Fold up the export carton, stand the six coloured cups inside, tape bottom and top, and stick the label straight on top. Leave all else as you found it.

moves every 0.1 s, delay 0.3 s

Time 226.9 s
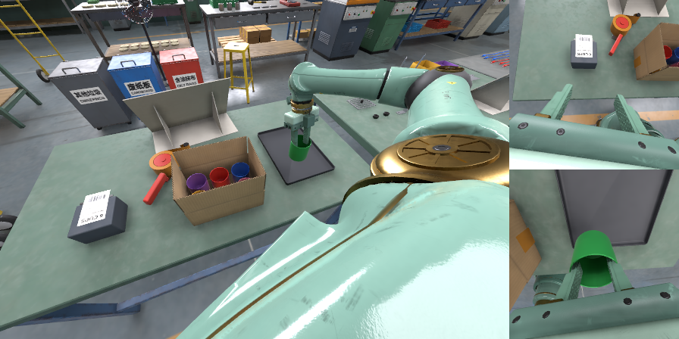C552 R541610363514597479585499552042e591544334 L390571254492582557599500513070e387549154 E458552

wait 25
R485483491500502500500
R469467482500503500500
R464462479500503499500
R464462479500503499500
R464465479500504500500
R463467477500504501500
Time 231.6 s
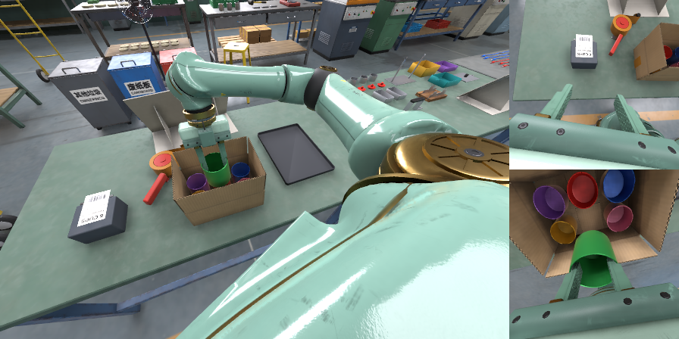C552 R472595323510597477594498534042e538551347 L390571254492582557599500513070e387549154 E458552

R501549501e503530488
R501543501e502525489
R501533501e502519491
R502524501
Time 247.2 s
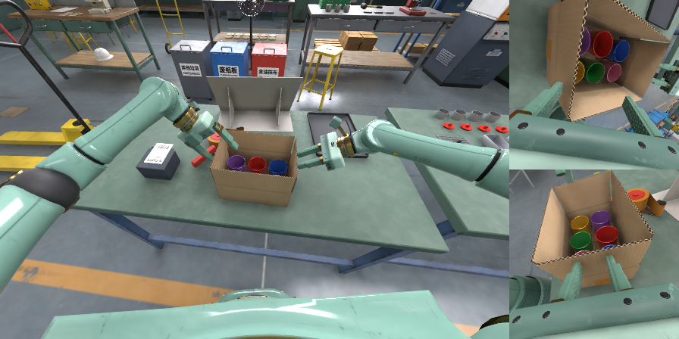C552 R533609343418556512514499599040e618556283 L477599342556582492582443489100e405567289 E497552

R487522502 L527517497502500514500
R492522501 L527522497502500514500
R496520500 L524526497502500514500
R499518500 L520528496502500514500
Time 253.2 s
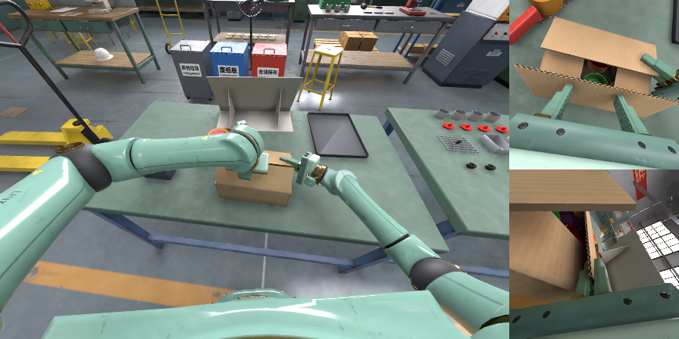C552 R524621356419512557505404527003e594604257 L497609334506589546599500486069e421562298 E497552

L501515511
L501516509
R499497499496499501500 L500508505
R498493500487498502500 L499495498
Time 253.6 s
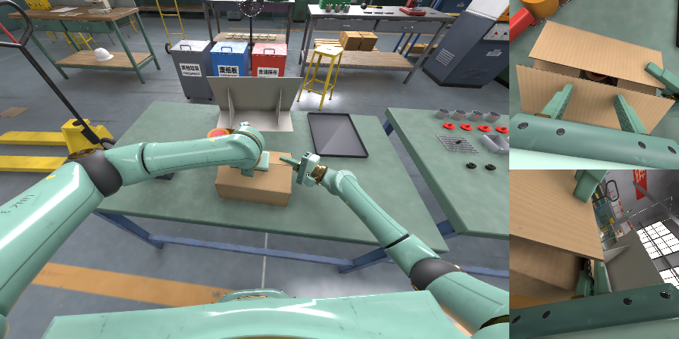C552 R524621356419512557505404527003e594604257 L498615341506589546599500486070e424565297 E497552

R499491502482498503500 L499486493
R499491503481498503500e520475522 L499484490
R500491503481499503500e516475522 L498485488
R500492504481499503500e511478520 L498487487
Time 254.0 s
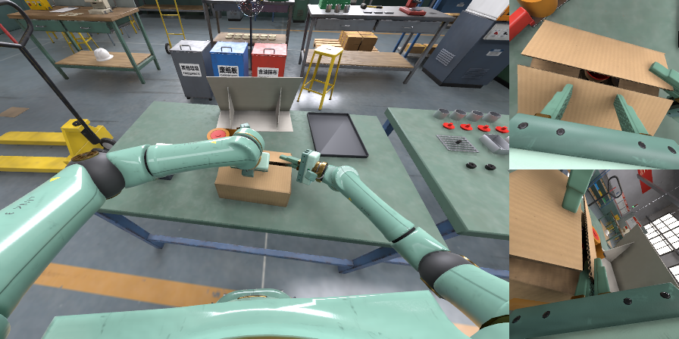C552 R524619356418518555507409540003e598601260 L497615341506588546599500486069e424567297 E497552

R500492505481499503500e507480520 L497488485
R501492506481499503500e504482520 L497489483
R501494505486499502523 L497492484
R501497502494500501500 L497495486
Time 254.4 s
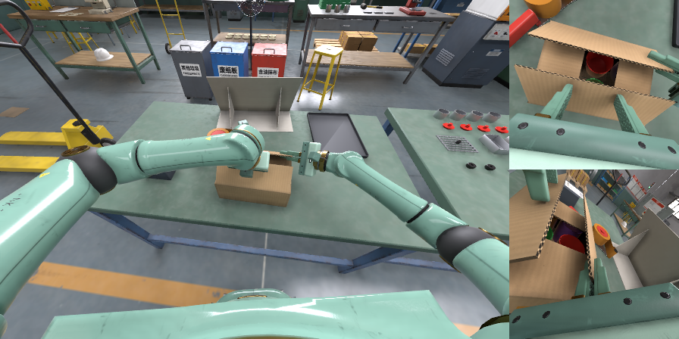C552 R524616358417530547510425566003e606590270 L497609336506588546599500487070e422564297 E497552

R510497499 L498490490
R525496495 L499480495
R536494494 L500473499
R539494494 L501471500
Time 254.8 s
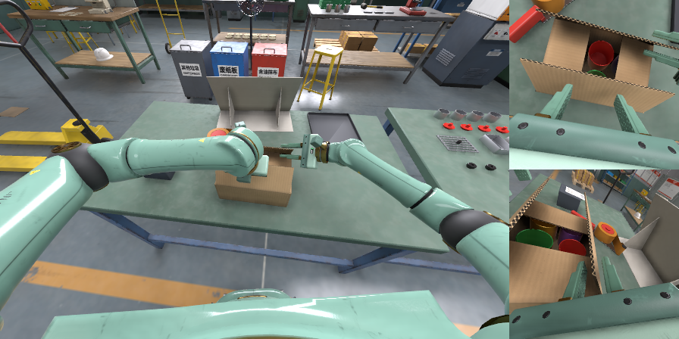C552 R526614359416536541512439578026e608584275 L496605329506588547599500487070e420561298 E497552

R529495496 L501478500
R512497498 L500490499
hold
L500500500
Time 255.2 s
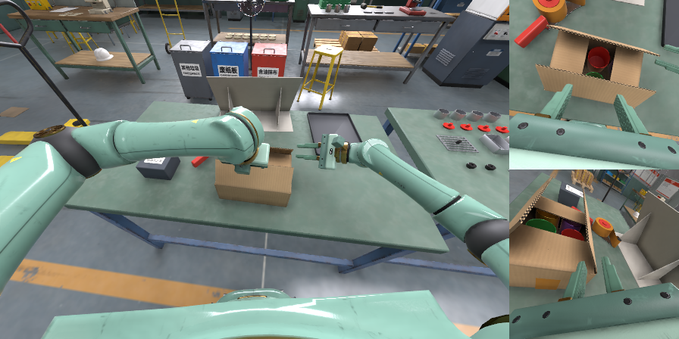C552 R540612357416536541512438578026e613582270 L496595329506588547599500487070e420554300 E497552

hold
B499499494
B497495480
B494491464
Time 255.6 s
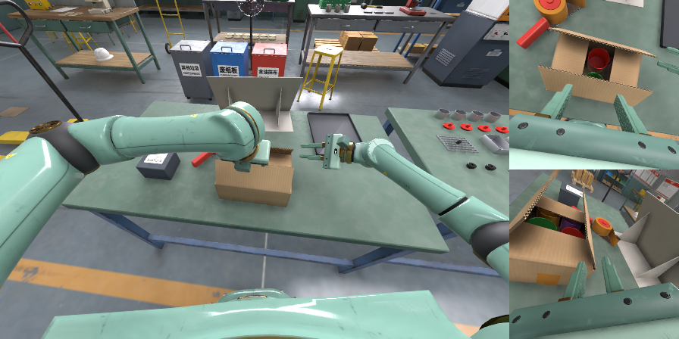C552 R541612357416536541512438578026e615582269 L496593329506588546599500487070e420552300 E497552

B492489453
B491489453
B493491462
B497495480
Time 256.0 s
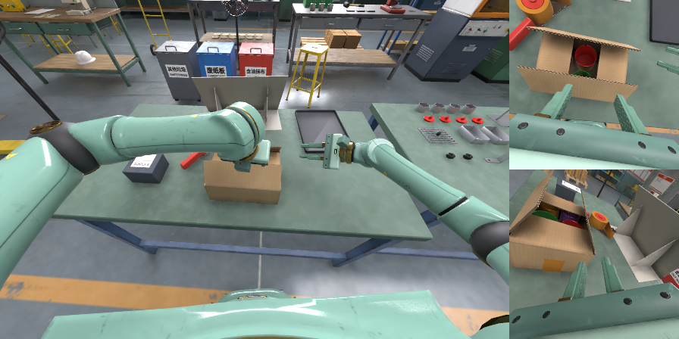C552 R541612357416536541512438578026e614582269 L496593329506588546599500487070e420552300 E497552

hold
hold
hold
hold
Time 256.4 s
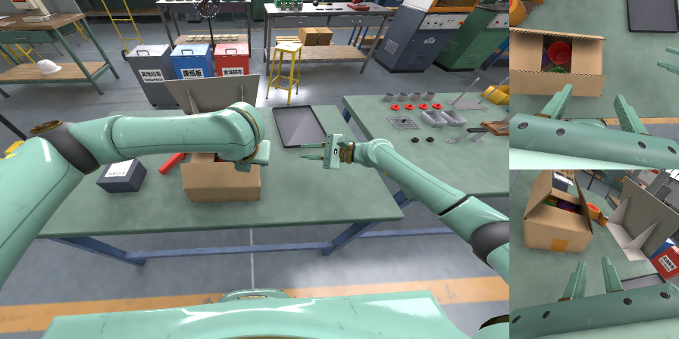C552 R541612357416535541512438578026e614582269 L496593329506588546599500487070e420552300 E497552

hold
hold
hold
hold
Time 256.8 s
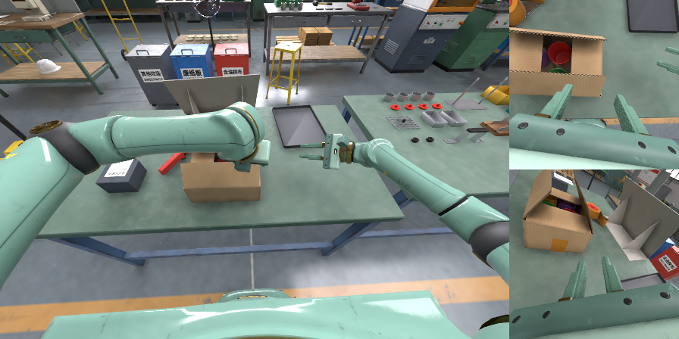C552 R541612357416535541512438578026e614582269 L496593329506588546599500487070e420552300 E497552

hold
E512500
E539500
E570500
E592500
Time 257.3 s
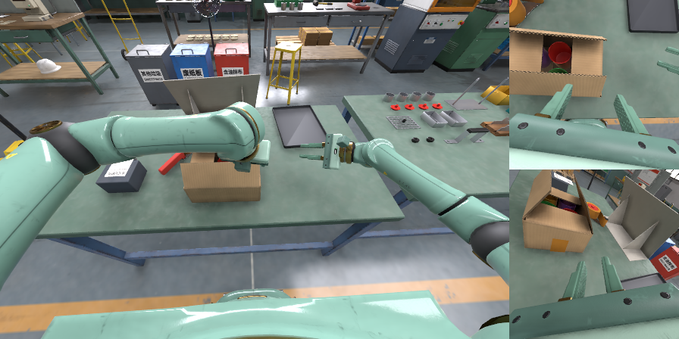C552 R542612357416536541512438578026e615582269 L496593329506588546599500487070e420552300 E497552

E593500
E573500
hold
hold
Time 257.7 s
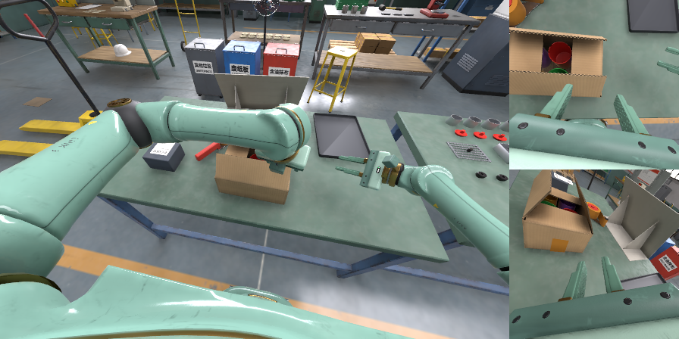C552 R583612335435536567538438569026e621582227 L530593324522588541589500454070e449552323 E517552

hold
hold
hold
hold
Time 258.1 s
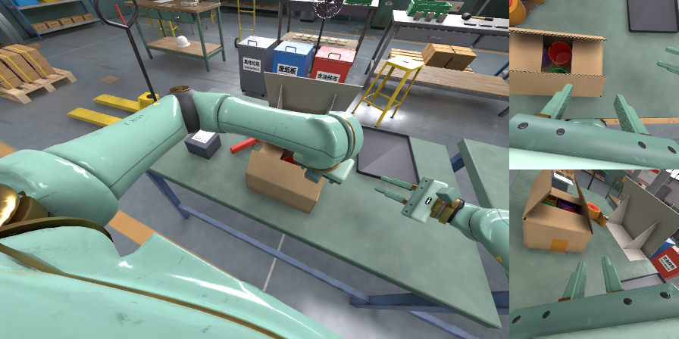C552 R597612322446536576547438563026e619582210 L543593319527588538581500441070e463552330 E525552

hold
R494478490491500507500 L489489517501502499486
R489458479481500513500 L478479534502503498500
R487454473477503512500 L471476539502503498500
R489459471475506509500 L471479538502504498500
R493466471475509507500 L473484539502504498500
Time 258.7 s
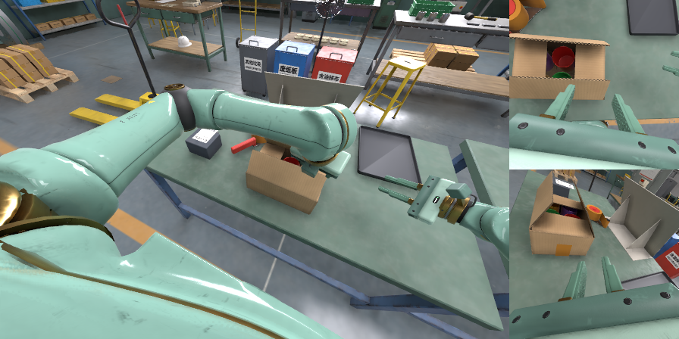C552 R595605319443539573552448568026e621578208 L540590324529588538580500439056e460552331 E525552

R496470470475513504500 L473489542502503498500
R499474470476517502500 L473493542502503498500
R502475469478522500500 L472496543502504498500
R506476470481525498500 L472498543502504498500
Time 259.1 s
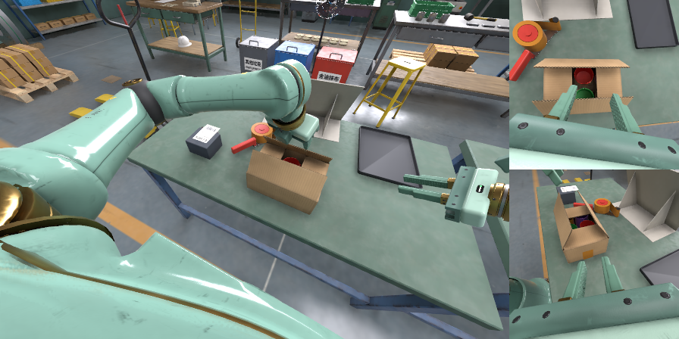C552 R592589306446556562565482574026e630560202 L528582342534586539576499435056e441550332 E525552

R510478471485528497500 L472499543503503498500
R512479472489531496500 L473504544503503498500
R512480474493530496500 L474510542503504498500
R508488484497518497500 L475519538503504498500
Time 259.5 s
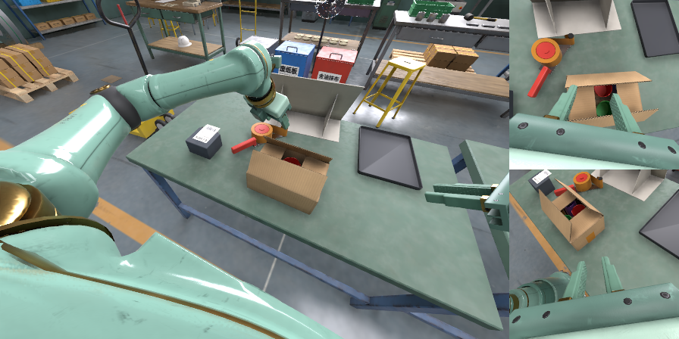C552 R594577292471577557590501544026e632544193 L514581363540583539572499430056e423552329 E525552

R503496495499506499500 L477526534503504498500
R501499500499501500500 L479533529503504498500
R500500500 L482539523502504497500
L485542519502504497500
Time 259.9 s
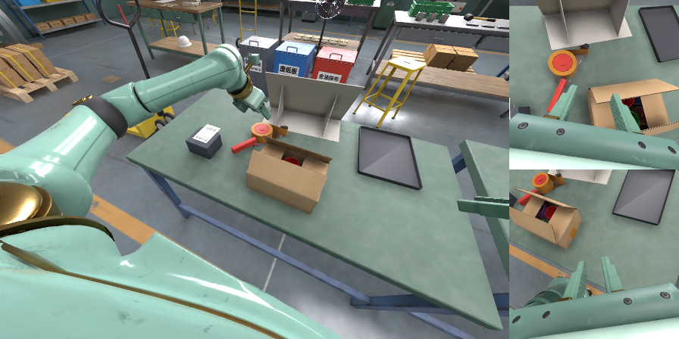C552 R597571285491581558599499517026e631540189 L503588381544580539567499426056e416557325 E525552

L487545518502503498500
L488546518503503498500
L488547518503504498500
L489547519502504498500
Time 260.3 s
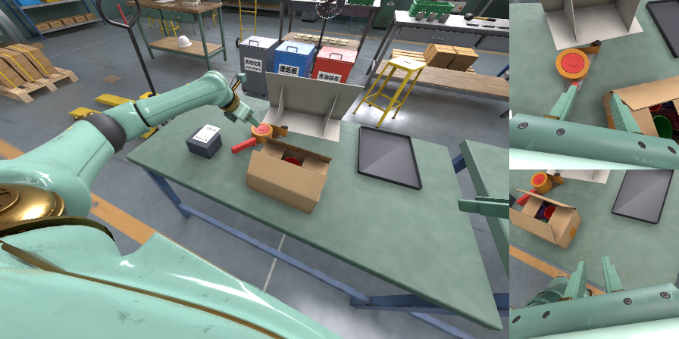C552 R597571285491581558599499517026e631540189 L496604390549578539563499422056e413563322 E525552

L491542517502503498500
L495526510
L499509502
hold
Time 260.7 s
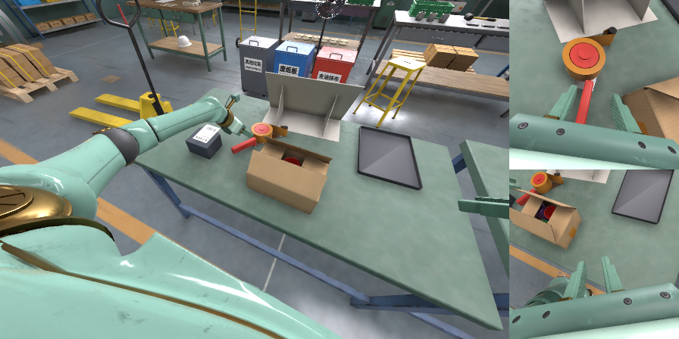C552 R597571285491581557599499517026e631540189 L490627399554575539558500418056e419573320 E525552

hold
hold
hold
L502500499
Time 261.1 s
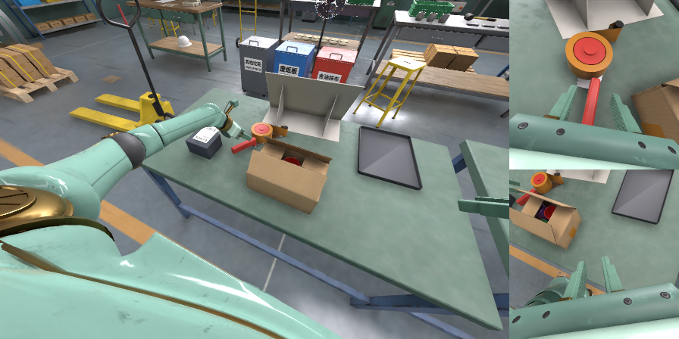C552 R597571285491581557599499517026e631540189 L490629400554574539558501418056e420574320 E525552

R499499500 L502499499
hold
hold
hold
L505510502
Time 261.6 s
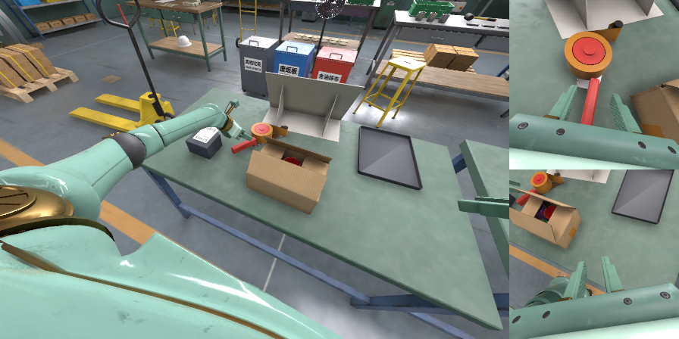C552 R597571285491581557599499517026e631540189 L490629400554575539558501418056e420574320 E525552

L510522505
L511527506
L510526507
R499500499 L509525507
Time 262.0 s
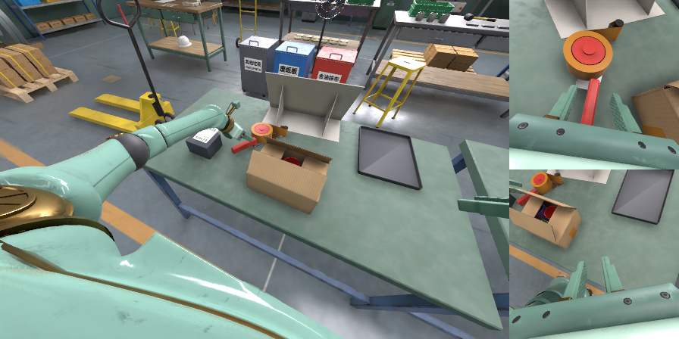C552 R597571285491581557599499517026e631540189 L492634401554575539558500418056e425576320 E525552

L508523506
L505515504500500500500
hold
hold
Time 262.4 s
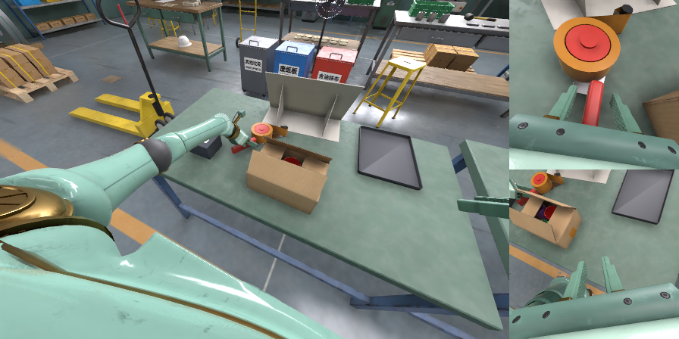C552 R597571285491581557599499517026e631540189 L496644404555574538558500418056e435579321 E525552

hold
hold
L500500500500500500460
L500500500500500500460
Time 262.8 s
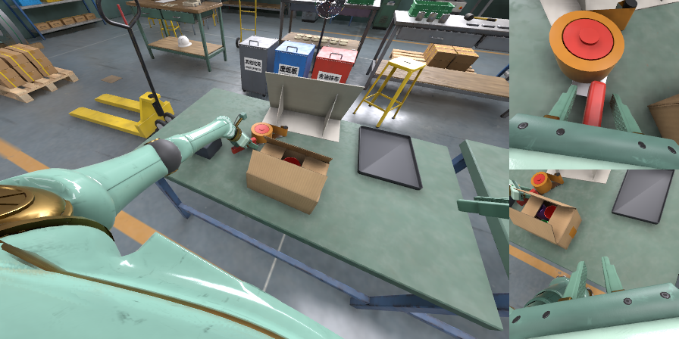C552 R597571285491581557599499517026e631540189 L497646404555574538557500418056e441580321 E525552

L500499499500500500460
L500499499500500500490
L499497500500500500490
L499484500500500500490
L500470499
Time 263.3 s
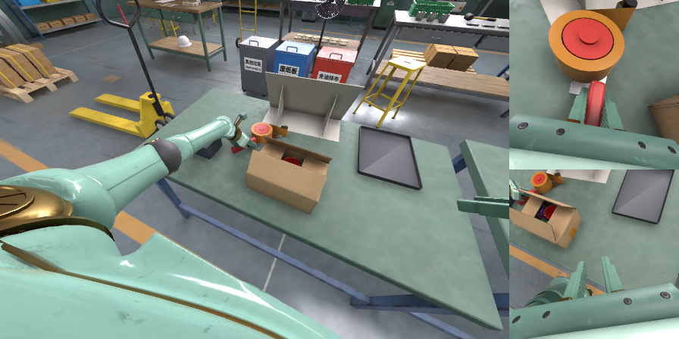C552 R597571285491581557599499517026e631540189 L497646404555575538557500418022e441580321 E525552

L501463499
L500465498
L501477499
L501490500
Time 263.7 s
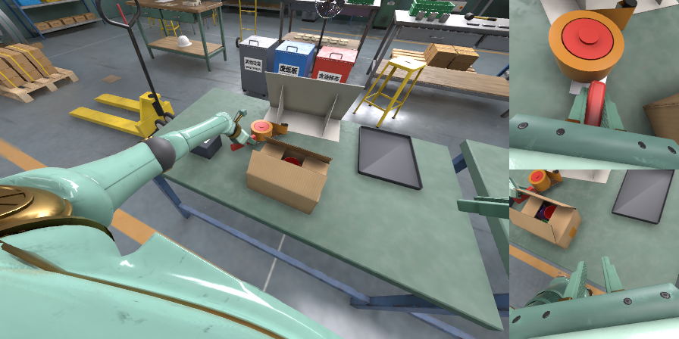C552 R597571285491581557599499517026e631540189 L497641404554576538558500418022e436578321 E525552

hold
hold
hold
L500498499502500499500
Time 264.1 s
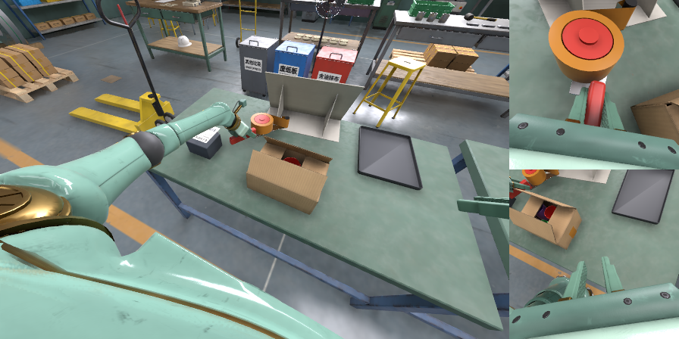C552 R597571285491581557599499517026e631540189 L497632404554575538557500418022e431575322 E525552

L503483498505506501500
L507457496510516505500
L509437494515523507500
L509433491517525508500e485474508
L508432488518525510500e486472508
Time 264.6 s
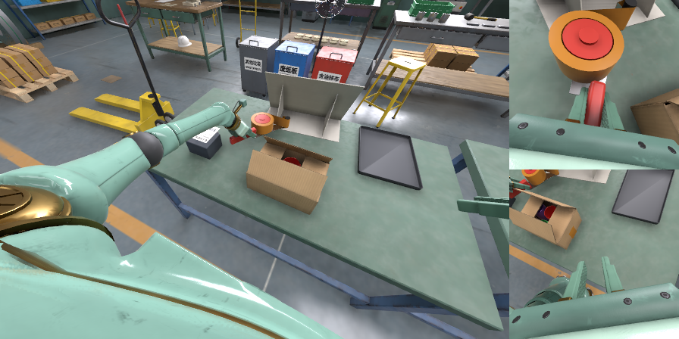C552 R597571285491581557599499517026e631540189 L497629403554575538554503416022e430575322 E525552

L506434485519525511500e488474507
L503436484521527511500e488476505
L499438485522527511500
L496444485522526512500
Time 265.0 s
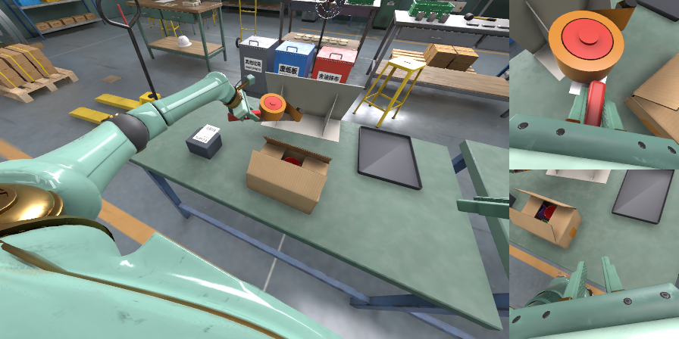C552 R597571285491581557599499517026e631540189 L501602400557575534518529406022e424564326 E525552

L495449485522525513500
L494454485522525514500
L492460485523524515500
L489466485523523515500
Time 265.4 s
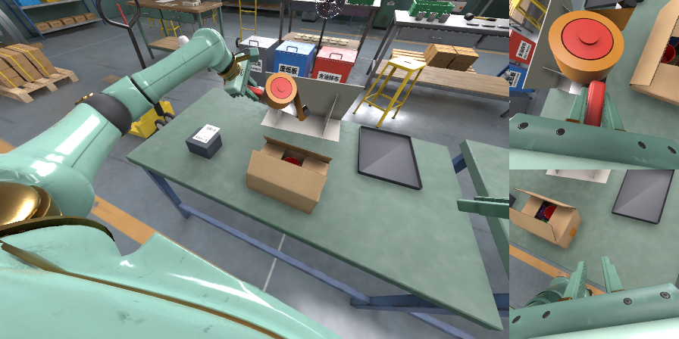C552 R597571285491581557599499517026e631540189 L501576393556575535472556422022e419553327 E525552

L487470484523523516500
L486475483523522517500
L485480482524522518500
L484486482524521518500
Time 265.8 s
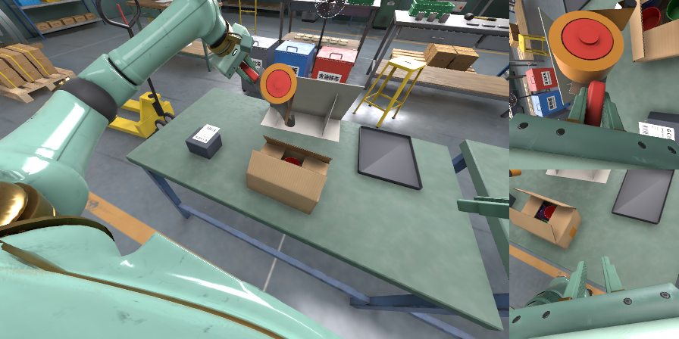C552 R597571285491581557599499517026e631540189 L498559386551576541434565462022e415546327 E525552

L483489482523520519500
L483492482523518520500
L483494482524517521500
L486496485518513517500
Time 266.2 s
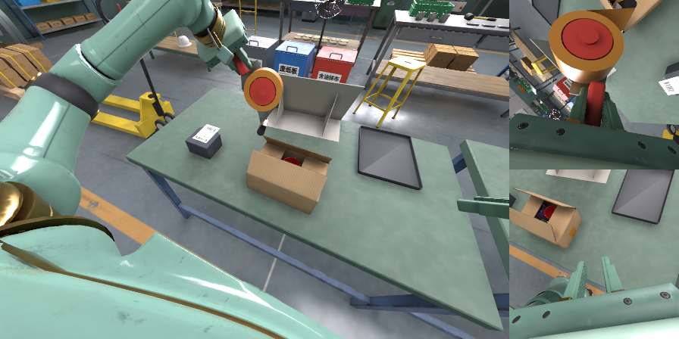C552 R597571285491581557599499517026e631540189 L491551379544573552412547509022e408543324 E525552

L493497493507506508500
hold
L500499500500500499500
hold
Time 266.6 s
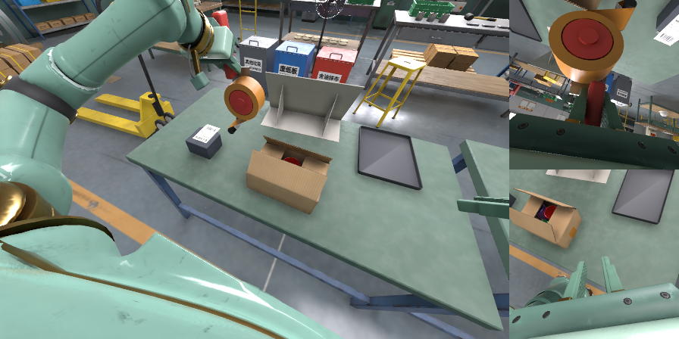C552 R597571285491581557599499517026e631540189 L484549372536566566410508542022e401543319 E525552

hold
B501498498
L500498499 B504492493
B506489490
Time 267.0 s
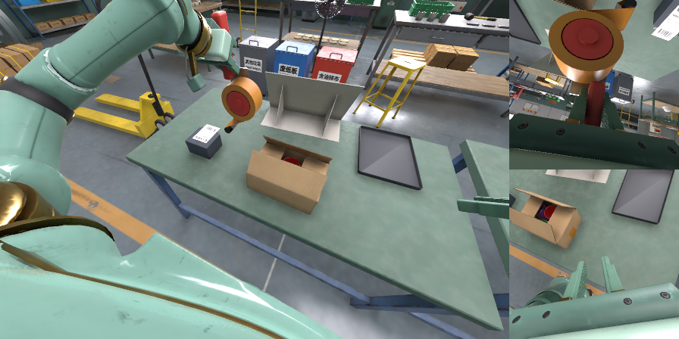C552 R597571285491581557599499517026e631540189 L484549372537566565410509542022e400543319 E525552

B504492493
hold
hold
hold
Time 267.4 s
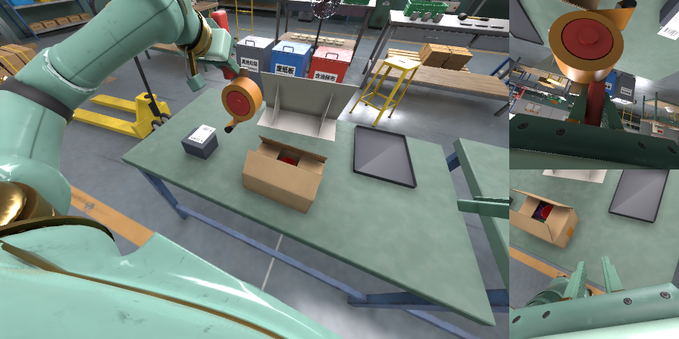C552 R597571285491581557599499517026e631540189 L484549372537566565410509542022e400543319 E525552

hold
hold
hold
hold
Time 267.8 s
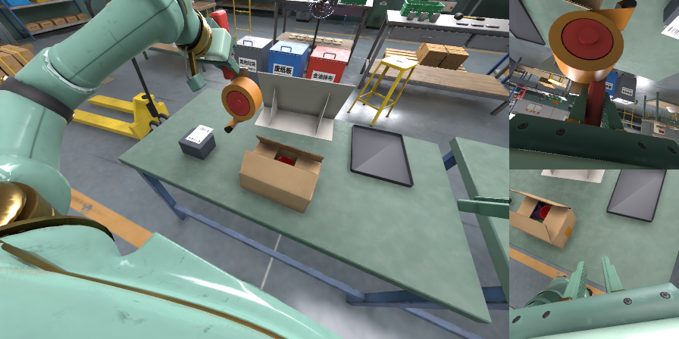C552 R597571285491581557599499517026e632540189 L484549372537566565410509542022e401543319 E525552

R489504526501496504540 L498498500
R479510552502493507540 L497497501
R472513560502492507540
R466512557502492506540
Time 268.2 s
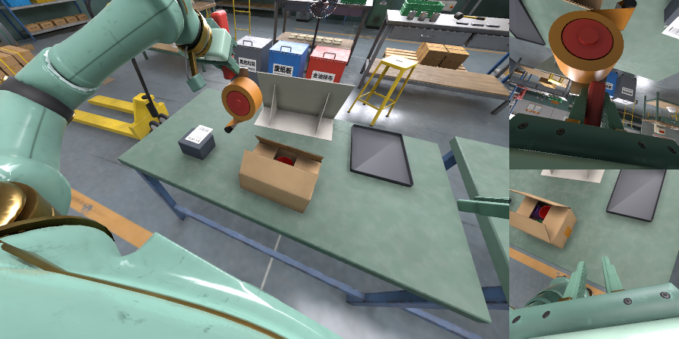C552 R597571286490581558598500517026e632543195 L484549372537566565410509542022e400543319 E525552

R461512553502491505536
R458513551502492504500
R455515548502492502500
R453516544501492501500
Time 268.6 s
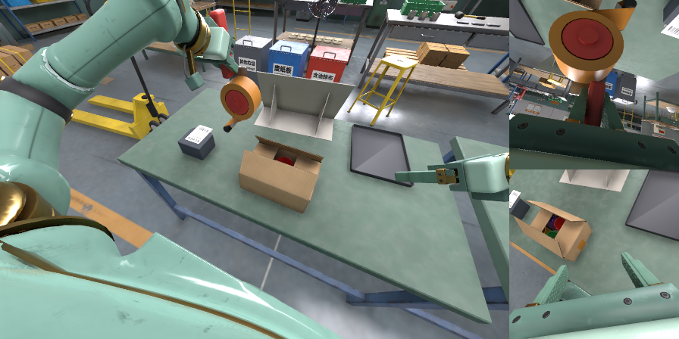C552 R585576308476579557595509528102e631550215 L483548372537566565410508542022e400542319 E525552

R450515539501492500500
R447514536502492499500
R444515532502492498500
R441515529502491497500
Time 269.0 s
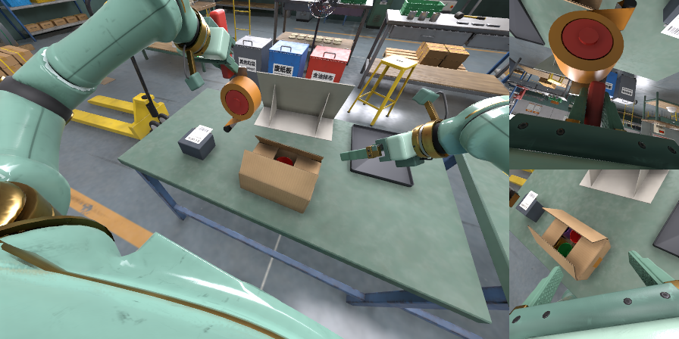C552 R566584330465577553590513541110e620558241 L483548372537566565410508542022e400542319 E525552

R439514525503491496500
R436512522503491495500
R436511518504491495500
R440510514504492495500
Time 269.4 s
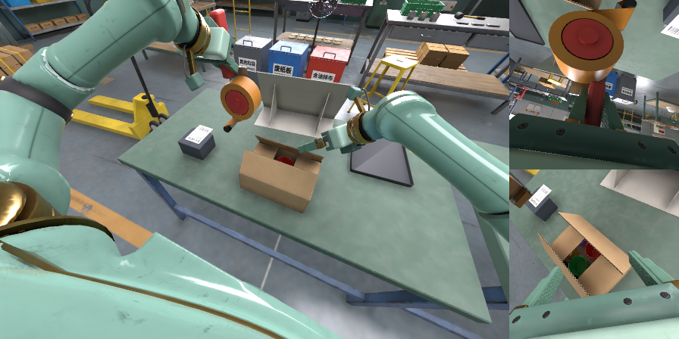C552 R538592346460578549583509554110e598562264 L483548372537566565410508542022e400542319 E525552

R462506507503495496500
hold
R500498500
hold
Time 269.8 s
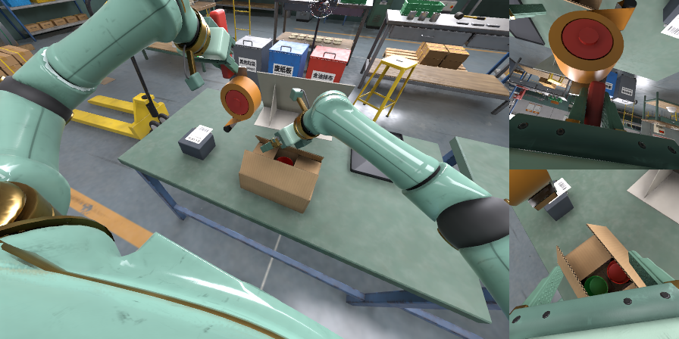C552 R514597353460579547577501564110e582563273 L483548372537566565410508542022e400542319 E525552

hold
hold
hold
R501499498 L500498498
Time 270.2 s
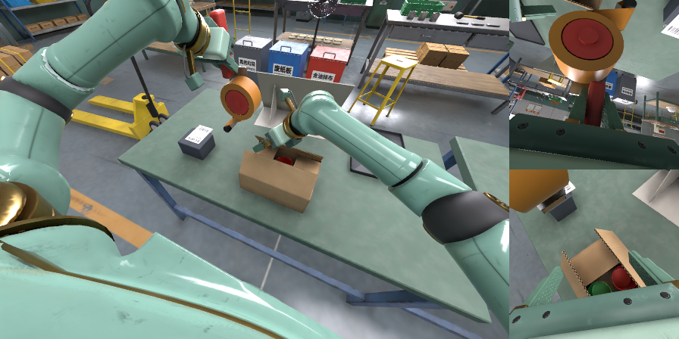C552 R511597354460579547576499565110e579563274 L483548372537566565410508542022e400542319 E525552

hold
hold
hold
R502515500
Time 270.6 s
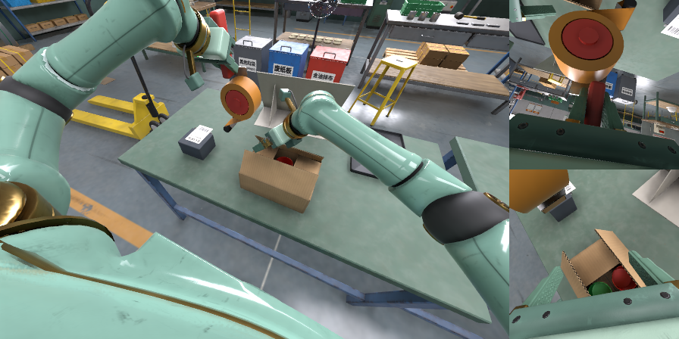C552 R511597353460578548576499565110e579563274 L483548372537566565410509542022e400542319 E525552

R503529500500501500494
R504527499500508501500 L500498499
R504518498501515501493
R504514498501518500500
